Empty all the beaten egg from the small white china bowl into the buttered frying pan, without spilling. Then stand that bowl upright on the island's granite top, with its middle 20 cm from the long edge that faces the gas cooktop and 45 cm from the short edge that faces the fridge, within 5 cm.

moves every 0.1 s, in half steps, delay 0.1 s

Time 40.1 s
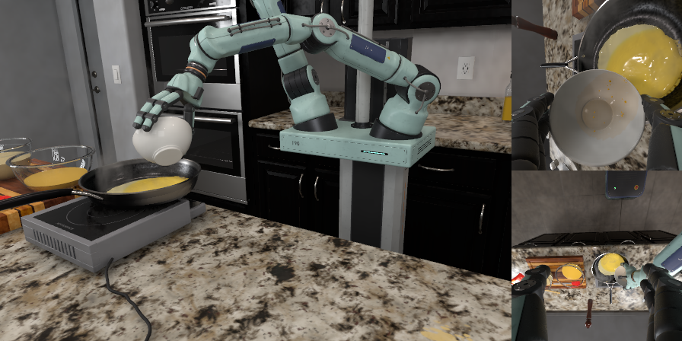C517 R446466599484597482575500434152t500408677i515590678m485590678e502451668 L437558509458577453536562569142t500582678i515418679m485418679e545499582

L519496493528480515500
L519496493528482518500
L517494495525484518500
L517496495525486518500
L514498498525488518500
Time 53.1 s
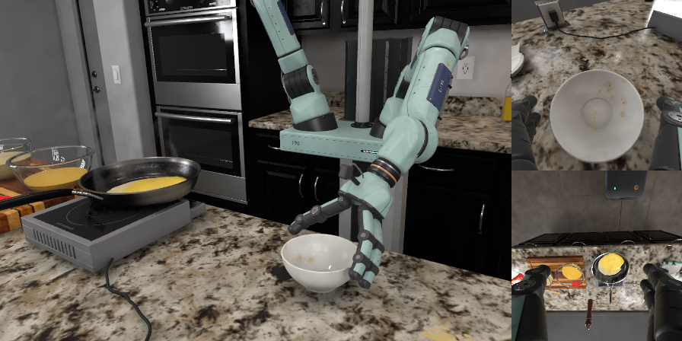C517 R446466599484597482575500434152t500408677i515590678m485590678e502451669 L526598428434568468456500590152t500608666i515394668m485393668e611507517

L524468511
L528462515
L532456516
L535454516
L538450517
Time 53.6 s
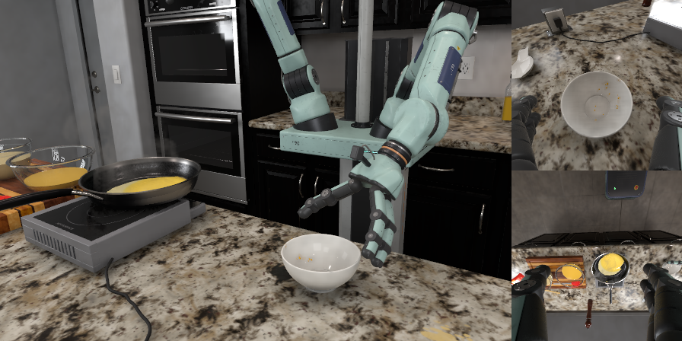C517 R446466599484597482575500434152t500408677i515590678m485590678e502451669 L532589432434568467455500590152t500608666i515394668m485393668e618497520

L539448521
L542446521
L541444519
L539444521
L538446522
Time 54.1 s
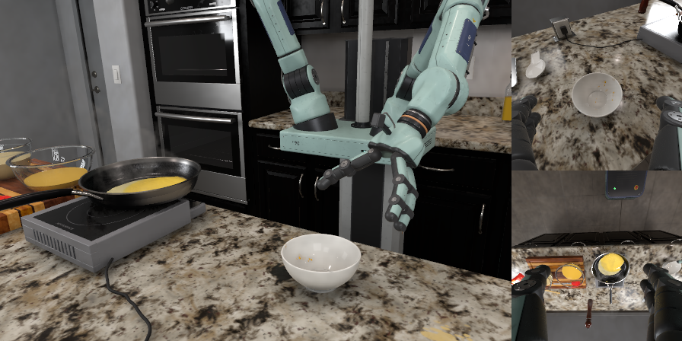C517 R446466599484597482575500434152t500408677i515590678m485590678e502451669 L543575437434568467455500589152t500608666i515393668m485393668e626484527

L538448519
L538452517
L534456515
L529460514
L524468511
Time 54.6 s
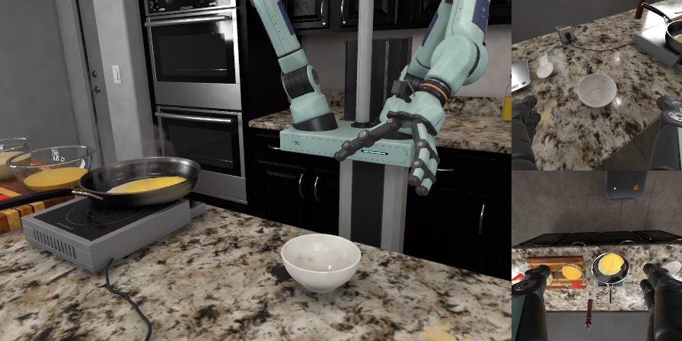C517 R446466599484597482575500434152t500408677i515590678m485590678e502451669 L553562442434568467455500590152t500608666i515393668m485393668e633474536

L520474509
L513482507
L508486506
hold
hold
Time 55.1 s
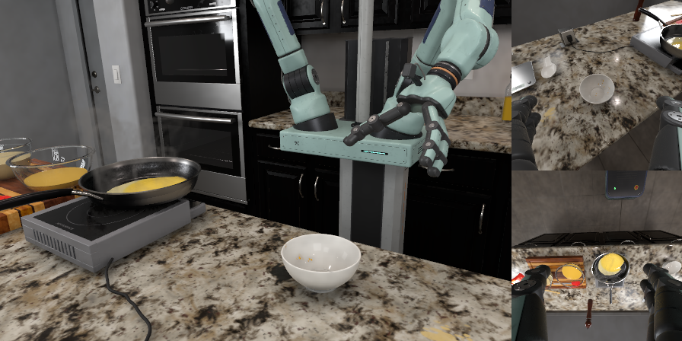C517 R446466599484597482575500434152t500408677i515590678m485590678e502451669 L557555444434568467456500590152t500608666i515393668m485393668e636470540

hold
hold
hold
hold
hold
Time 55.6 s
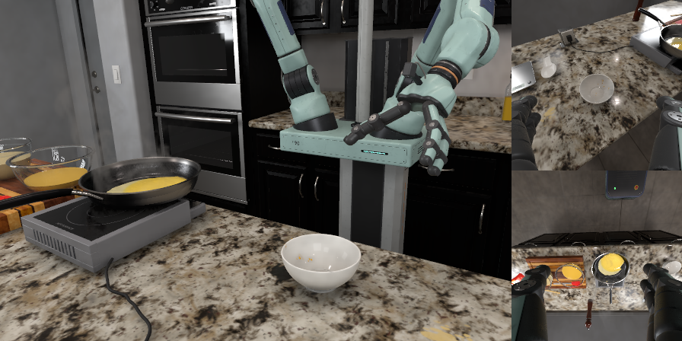C517 R446466599484597482575500434152t500408677i515590678m485590678e502451669 L558555444434568468456500590152t500608666i515393668m485393668e636470540

hold
hold
hold
hold
hold
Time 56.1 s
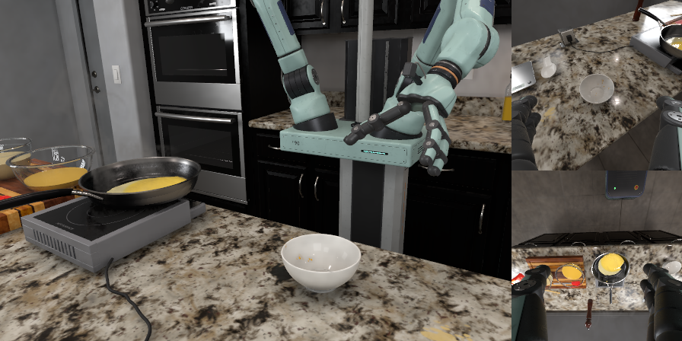C517 R446466599484597482575500434152t500408677i515590678m485590678e502451669 L558555444434568468456500590152t500608666i515393668m485393668e636470540

hold
hold
hold
hold
hold
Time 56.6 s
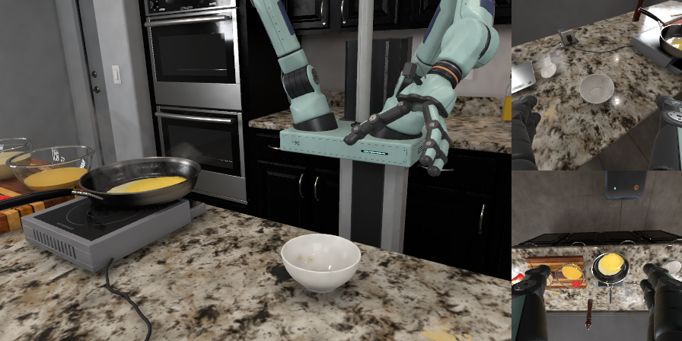C517 R446466599484597482575500434152t500408677i515590678m485590678e502451669 L558555444434568468456500590152t500608666i515393668m485393668e636470540

done
